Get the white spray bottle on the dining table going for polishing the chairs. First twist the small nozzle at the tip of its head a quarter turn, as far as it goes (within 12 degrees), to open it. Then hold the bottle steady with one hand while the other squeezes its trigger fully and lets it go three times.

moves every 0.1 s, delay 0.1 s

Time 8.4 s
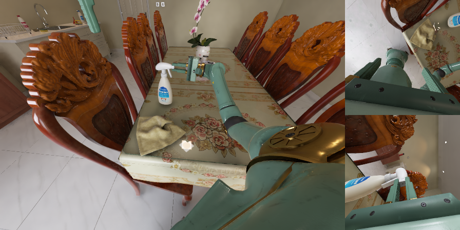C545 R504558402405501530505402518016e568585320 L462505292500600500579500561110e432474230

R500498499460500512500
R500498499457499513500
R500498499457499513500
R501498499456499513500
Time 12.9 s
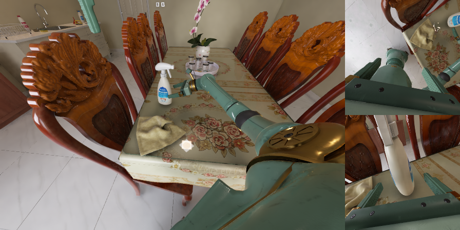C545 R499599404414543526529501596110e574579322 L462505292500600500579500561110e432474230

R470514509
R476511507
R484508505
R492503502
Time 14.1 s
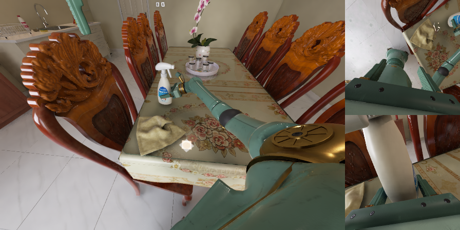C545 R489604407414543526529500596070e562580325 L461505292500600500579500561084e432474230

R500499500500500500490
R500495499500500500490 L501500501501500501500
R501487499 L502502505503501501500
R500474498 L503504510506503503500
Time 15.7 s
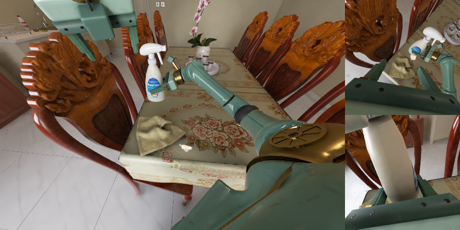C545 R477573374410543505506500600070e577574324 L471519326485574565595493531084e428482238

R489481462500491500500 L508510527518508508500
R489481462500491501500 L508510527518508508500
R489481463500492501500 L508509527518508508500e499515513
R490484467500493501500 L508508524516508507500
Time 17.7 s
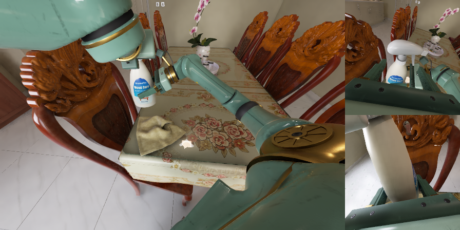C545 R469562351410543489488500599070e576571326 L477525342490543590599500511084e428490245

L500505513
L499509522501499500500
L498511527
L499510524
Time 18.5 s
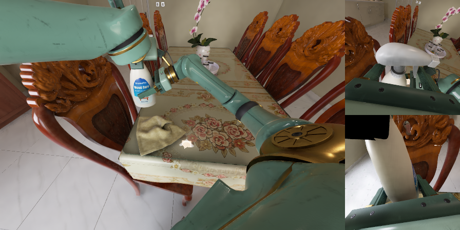C545 R469562351410543490488500599070e576571326 L476530356489542590599500512084e433498253

L500499499
hold
hold
L500499499500499500460
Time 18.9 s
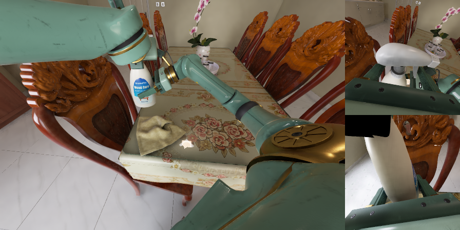C545 R469562351410543489489500599070e576571326 L476530356489542590599500512084e433498253

L500499499500499500460
L501499499500500500460
hold
hold
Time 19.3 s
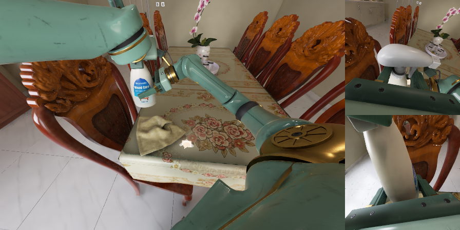C545 R470562351410543490489500599070e576571326 L476530356488542590599500513047e434498253

hold
L501500499500500499532
hold
hold
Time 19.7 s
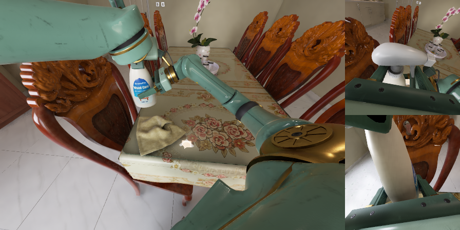C545 R469562351410543489488500599070e576571326 L476530356488542590599500513079e434498253

hold
hold
R501499499
hold
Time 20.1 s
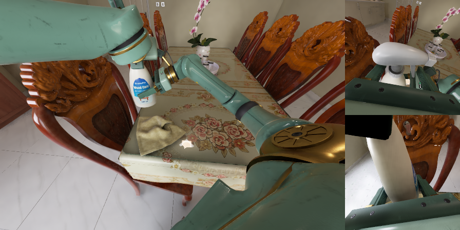C545 R469562351410543489488500599070e576571326 L476530356488542590599500513079e434498253

hold
hold
L500499499500500500460
L500499499500500500460
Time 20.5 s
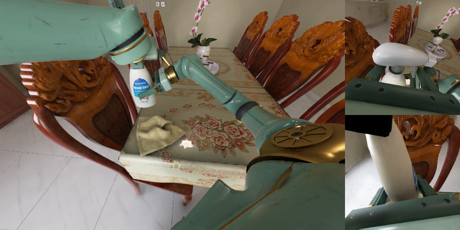C545 R470562351410543489488500599070e576571326 L476530356488542590599500513065e434498253

L501499499500500500469
hold
hold
hold
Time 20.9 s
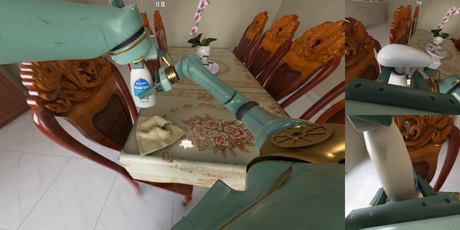C545 R470562351410543490489500599070e576572326 L476530356488542590599500513047e434498253

L501500499500500500532
hold
L499499499
hold
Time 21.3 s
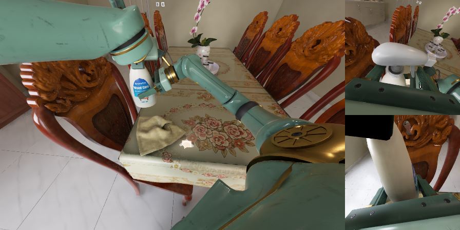C545 R469562351410543489488500599070e576571326 L476530356488542590599500513079e434498253

hold
hold
L500499499501500500460
L500499499501500500460
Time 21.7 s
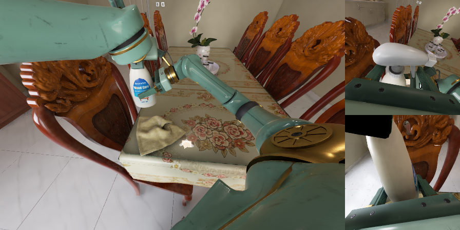C545 R469562351410543489488500599070e576571326 L476530356488542590599500513065e434498253

L500499499500500500469
hold
hold
hold
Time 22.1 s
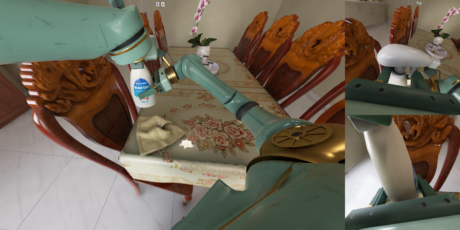C545 R470562351410543489489500599070e576571326 L476530356488542590599501513047e434498253

L501500499500501499537
hold
hold
hold
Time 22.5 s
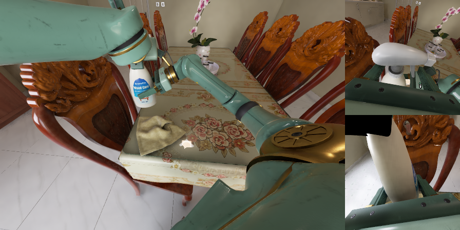C545 R469562351410543490488500599070e576571326 L476530356489542590599500512084e434498253

L501498498
L501496492
L502492485
L504487474
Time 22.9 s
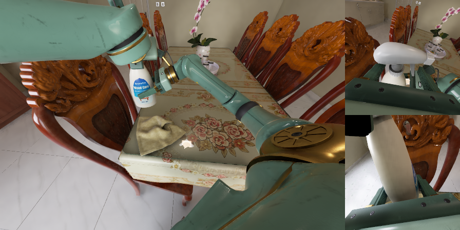C545 R470562351410543489488500599070e576571326 L476529353489542590599500512084e432496251

R501499500 L506484465
R503502507501501500500 L506483465
R505506516501503500500 L505486471
R509512529500507500500 L503492482
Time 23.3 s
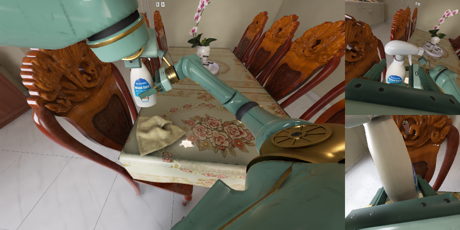C545 R471564355410543491490499600070e576572326 L478523340489542590599500512084e429488244

R512518539499509500500 L501496491
R515522546500510500500 L501498497
R515522549500511500500
R516522549500511500500
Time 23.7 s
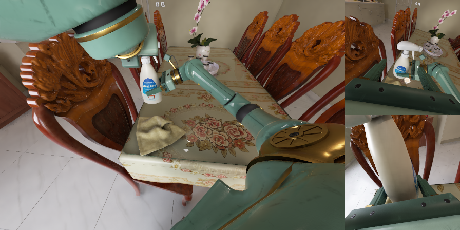C545 R477573372410543503504500600070e577574325 L479522338489542590599500512084e429487243

R516522550500511500500
R516522550500512500500
R516523550500512500500
R516523548500511500500
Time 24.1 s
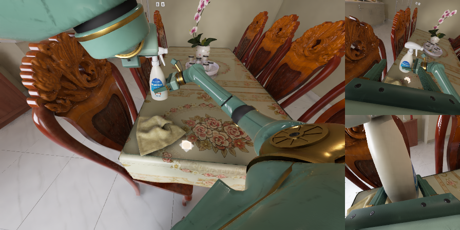C545 R484583393411543517519501598070e572576325 L479522338489542590599500512084e429487243

R515525543500510499500
R511528532501508499500
R507531520501505500500
R503530509500503500500
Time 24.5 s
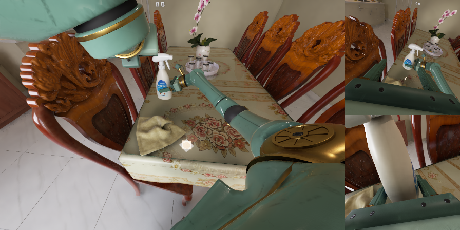C545 R489596406414543526529500596070e565578326 L479522338489542590599500512084e429487243

R501524503
R501515500
R501507499
R500502499
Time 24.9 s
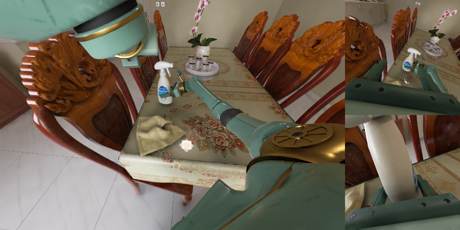C545 R489603407414544527530501595070e563580325 L479522338489542590599500512084e429487243

hold
hold
R500501499500500500540
hold
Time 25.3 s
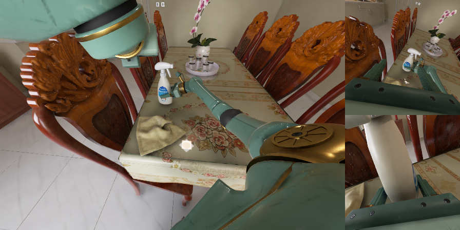C545 R489604407414543527530500595075e563580325 L479522338489542590599500512084e429487243

hold
hold
R501498499
R506496498
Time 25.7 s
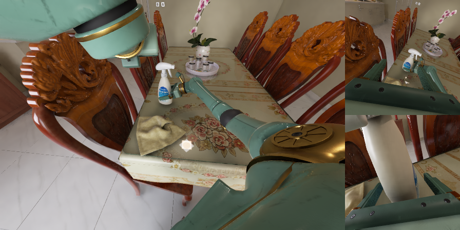C545 R489604407414543527530500595110e563580325 L479522338489542590599500512084e429487243

R514492496
R525487493
R534482489
R540480487500499500500
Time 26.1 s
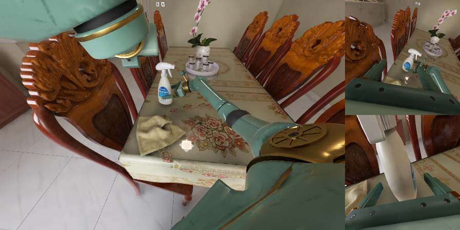C545 R498599404414543527531500595110e573580322 L479522338489542590599500512084e429487243

R542478487
R541479488
R537480488
R529484491
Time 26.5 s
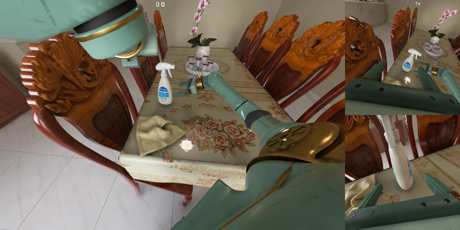C545 R515591399414543527530500595110e588575317 L479522338489542590599500512084e429487243

R519489494
R509495497
R503498498
hold
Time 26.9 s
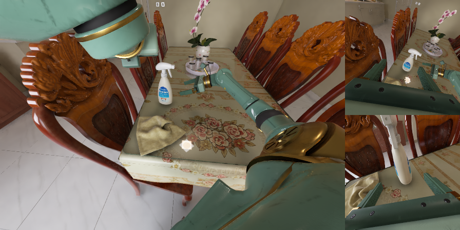C545 R520588398414543527530500595110e593573316 L479522338489542590599500512084e429487243

hold
hold
hold
hold
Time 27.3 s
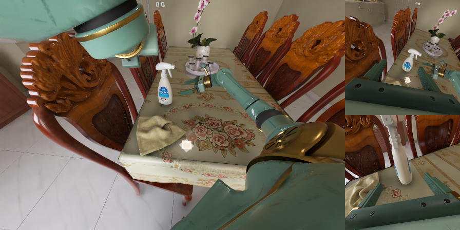C545 R520588398414543527530500595110e593573316 L479522338489542590599500512084e429487243

hold
hold
hold
hold
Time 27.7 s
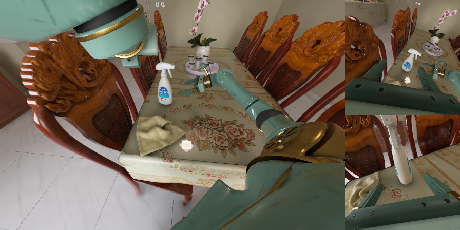C545 R520588398414543527530500595110e593573316 L479522338489542590599500512084e429487243

done
